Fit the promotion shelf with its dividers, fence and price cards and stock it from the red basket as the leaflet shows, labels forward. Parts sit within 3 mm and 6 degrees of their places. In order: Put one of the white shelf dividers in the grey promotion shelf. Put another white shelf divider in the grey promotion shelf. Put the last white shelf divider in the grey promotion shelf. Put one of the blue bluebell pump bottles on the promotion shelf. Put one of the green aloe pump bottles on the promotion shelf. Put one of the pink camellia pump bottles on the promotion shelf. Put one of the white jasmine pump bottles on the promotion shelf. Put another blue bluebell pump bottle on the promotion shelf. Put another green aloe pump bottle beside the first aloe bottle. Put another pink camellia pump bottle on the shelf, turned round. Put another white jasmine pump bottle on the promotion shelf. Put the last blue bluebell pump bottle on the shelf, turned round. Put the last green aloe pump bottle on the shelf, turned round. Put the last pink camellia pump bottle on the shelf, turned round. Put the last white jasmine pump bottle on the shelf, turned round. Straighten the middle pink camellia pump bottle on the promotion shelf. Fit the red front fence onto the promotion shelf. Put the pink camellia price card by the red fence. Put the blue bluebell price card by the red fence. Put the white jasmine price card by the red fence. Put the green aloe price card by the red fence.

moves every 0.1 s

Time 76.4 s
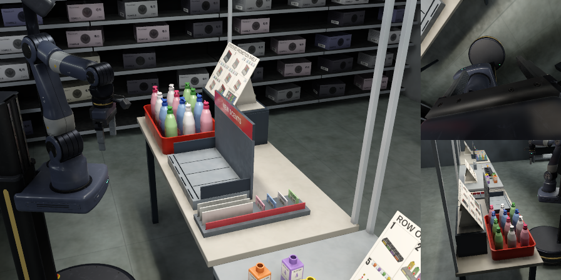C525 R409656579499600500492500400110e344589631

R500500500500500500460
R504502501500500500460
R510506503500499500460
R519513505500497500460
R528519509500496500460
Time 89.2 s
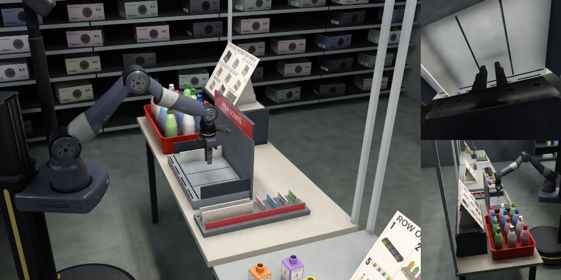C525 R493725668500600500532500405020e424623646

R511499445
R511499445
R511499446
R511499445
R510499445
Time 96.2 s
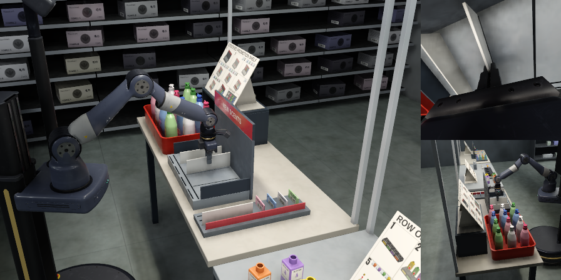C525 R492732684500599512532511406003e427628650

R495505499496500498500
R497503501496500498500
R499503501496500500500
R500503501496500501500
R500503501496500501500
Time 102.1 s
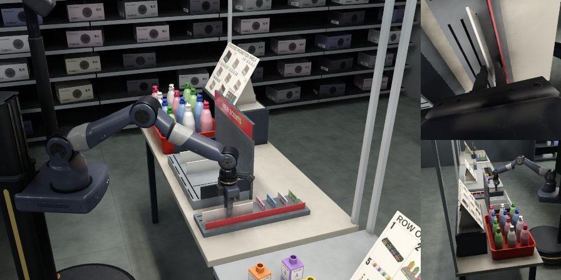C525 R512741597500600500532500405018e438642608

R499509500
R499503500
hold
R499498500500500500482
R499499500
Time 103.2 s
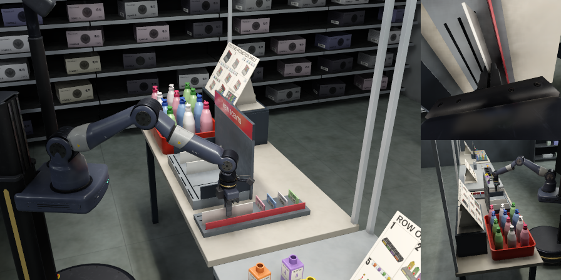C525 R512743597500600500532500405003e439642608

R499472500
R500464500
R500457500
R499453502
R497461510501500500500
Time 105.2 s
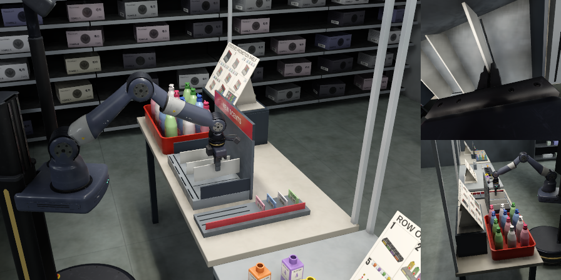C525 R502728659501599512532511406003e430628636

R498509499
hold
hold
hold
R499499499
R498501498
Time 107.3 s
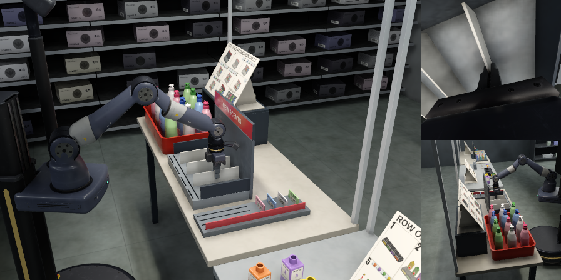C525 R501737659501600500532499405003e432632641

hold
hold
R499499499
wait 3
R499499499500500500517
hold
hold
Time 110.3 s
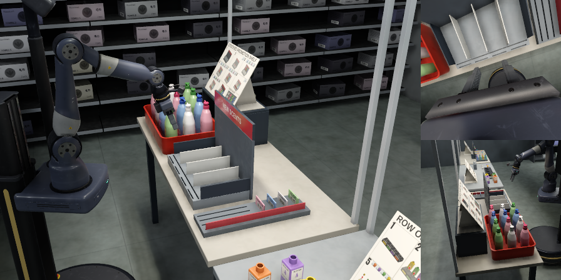C525 R455678667531595509527500404050e371589629

R464463506502501493500
R464462506502501493500
R464462506502501494500
R464462506502500494500
R464462507502500493500
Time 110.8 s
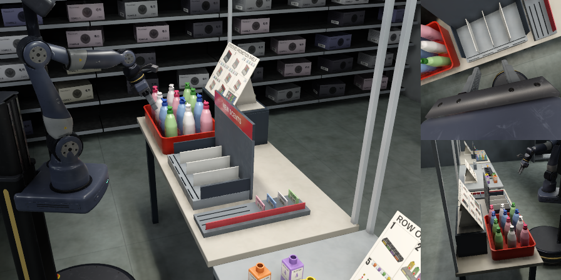C525 R437659670543590511526500403050e346589614

R466465506502501494500
R469468505501501495500
R478477504501500496500
R486485503501500497500
R494492501
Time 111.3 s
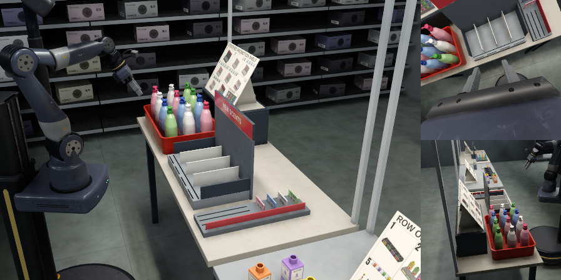C525 R423644672552584513525500403050e338592601

R499497500
hold
hold
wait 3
R501501499
hold
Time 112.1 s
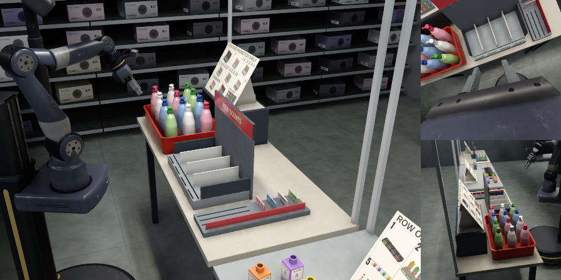C525 R423644672552585513525500403050e338592601

hold
hold
B501502501
B503508505
B506517510
B510526515
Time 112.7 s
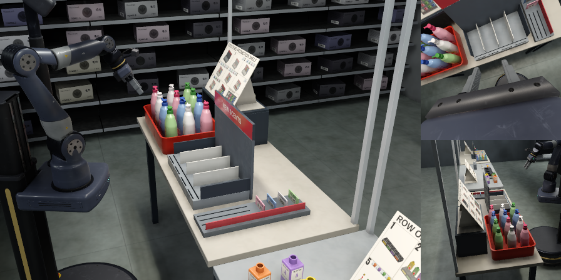C525 R423644676551585514526500404050e340592604

B513534520
B515542525
B517548529
B519555533
B521560535
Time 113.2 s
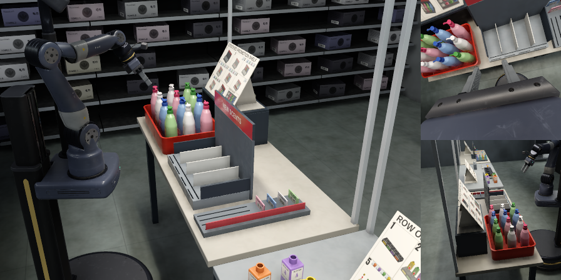C525 R428644708550585519536500407050e351592627

B522562536
B522564538
B522564538
B522564538
B522562537
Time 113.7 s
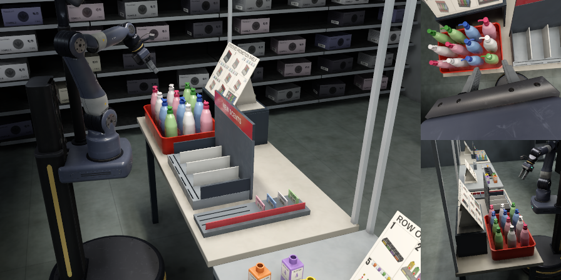C525 R428644754547585526549500413050e364592663

B520558535
B519554532
B517548528
B515541524
B512534520
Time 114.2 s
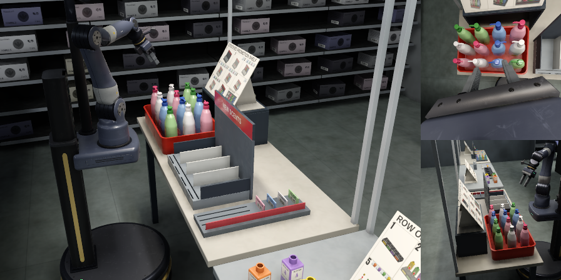C525 R424644791543585531558500419050e371592693

B509525515
B506517510
B503508505
hold
hold
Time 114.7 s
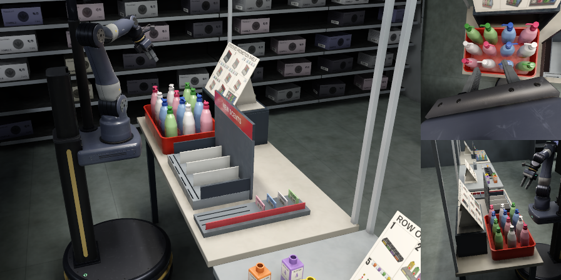C525 R422644801542585532561500421050e372592702

hold
hold
R506504499
R513508498500499500500
R522515498501497500500
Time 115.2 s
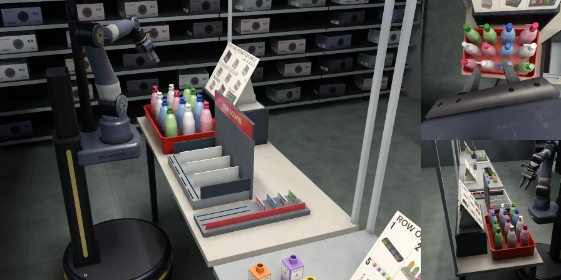C525 R424646801542585533562500421050e371592703

R530521498501496499500
R536525498501496499500
R540528498501496499500
R541529497501496499500
R541530497501495499500
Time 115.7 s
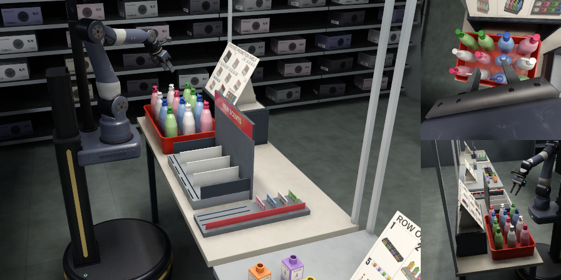C525 R443660800540584538568501427050e370589715

R541529497501495498500
R540528497500496498500
R541529497500496499500
R541530498501495499500
R535531498501496499500
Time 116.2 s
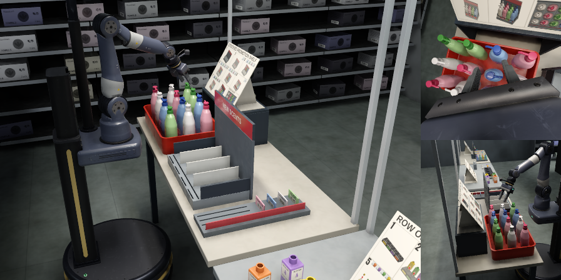C525 R465676800537583542575501434050e384588731

R527529498501497499500
R516523499
R508517499500499499500
R502509499
hold
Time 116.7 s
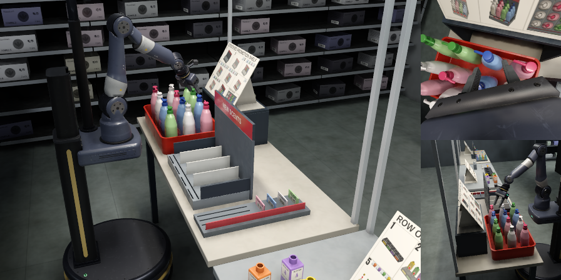C525 R474687800536582544577500436050e395589738

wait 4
R499499499
hold
hold
hold
R501505503
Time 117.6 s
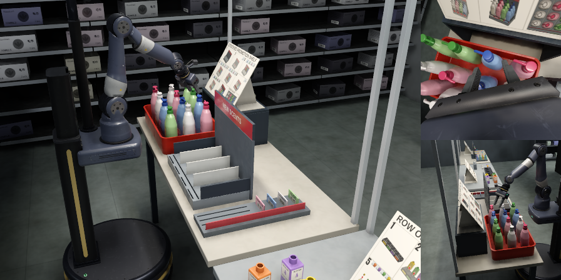C525 R473687800537582544577500436050e395589737

R503510507
R506517511
R507522514
R509523514
R510522512
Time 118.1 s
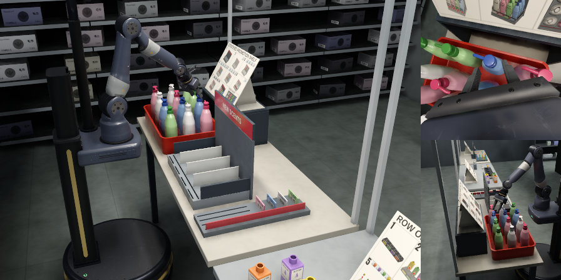C525 R476696806536582544577500436050e404592745

R508518509
R505512506
R502506502
hold
hold
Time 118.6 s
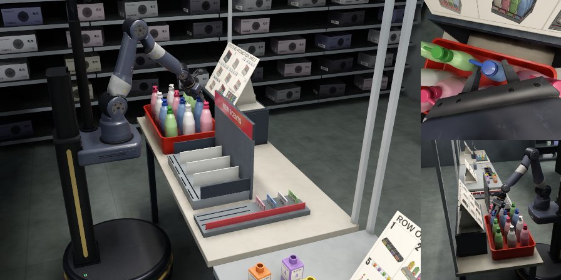C525 R479703810536582544577500436050e410595749

R500500499500500500466
hold
hold
hold
hold
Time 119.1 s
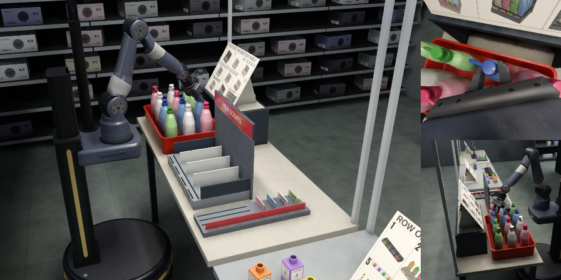C525 R480703810536582544577500436031e410595749

hold
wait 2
R500492499
R500485499
R500471500
R499459500
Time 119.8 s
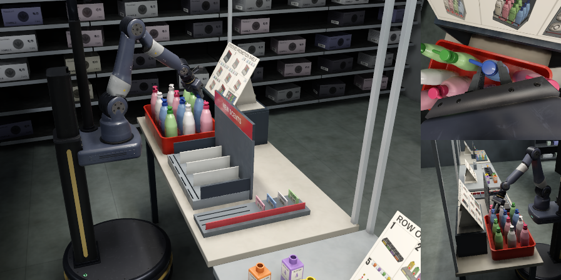C525 R479696810536583543577500436031e407594747

R499451499
R500447499
R500446499
R499446498
R498444496
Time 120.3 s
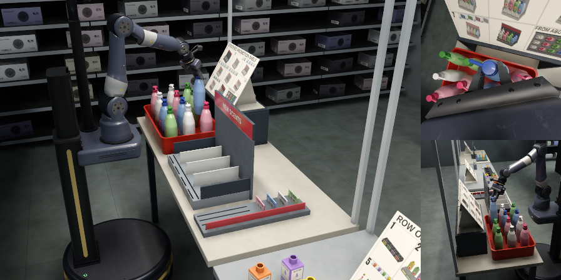C525 R479668809536583543577500436031e395590739

R498443493
R498445491
R497448489501499499500
R495456481
R492468470
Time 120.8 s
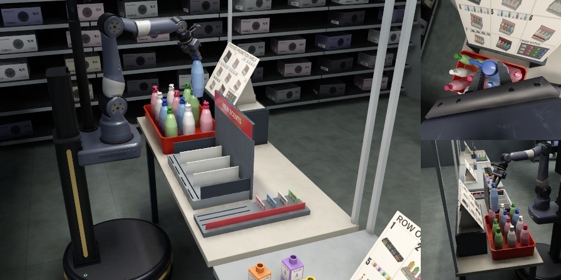C525 R477643802536582544577500437031e386588732

R489482459
R487491451500499499500
R486496447
R486498446500499499500
R486498446
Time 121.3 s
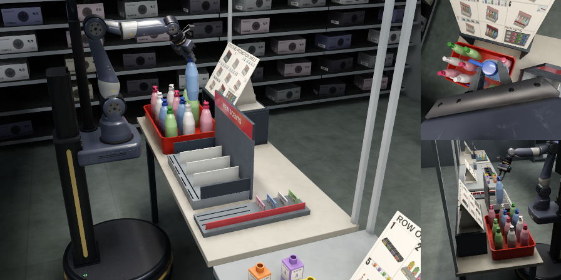C525 R470640775535582545578500438031e371588725

R486498446
R488499448500499500500
R491499450
R497499457
R503499466
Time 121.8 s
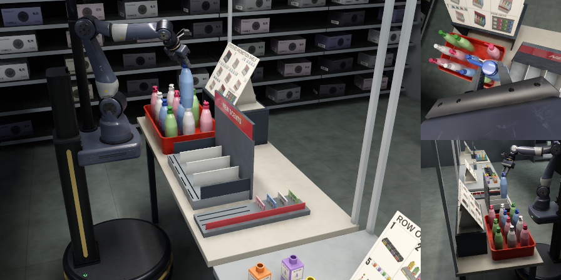C525 R466640750535582545579500439031e362590729

R511503467
R518507463500499499500
R522511458
R523513455500499500500
R523514453
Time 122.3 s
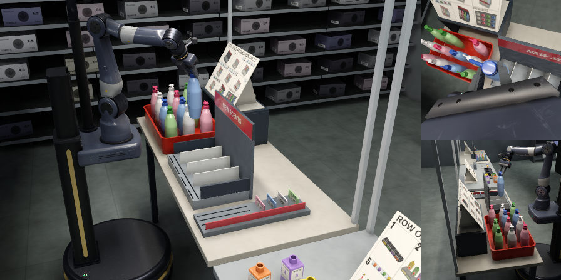C525 R477646728534582546580500440031e376588730

R523514453
R524515452
R524515453500499500500
R523515454
R523514454501499500500
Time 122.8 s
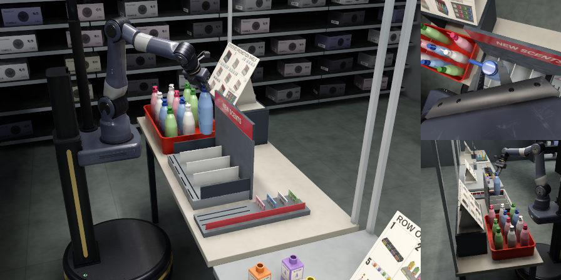C525 R489654705533582546581500441031e398590719

R523514454
R524515453500499499500
R523514455
R523513455
R523514454500499500500
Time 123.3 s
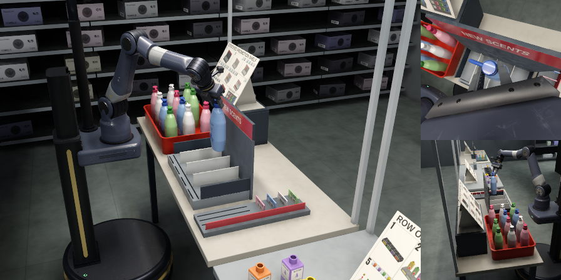C525 R504663678532582547582500443031e417600701

R523514454
R523514455
R522514456501500499500
R520517461501499499500
R517520467
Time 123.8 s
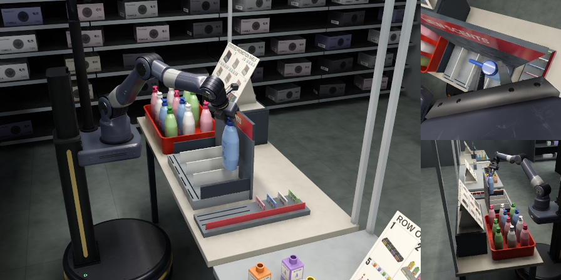C525 R517674654531582548583501445031e434621682

R512524480
R506526491
R502520499
R500513500
R499505501500500500500
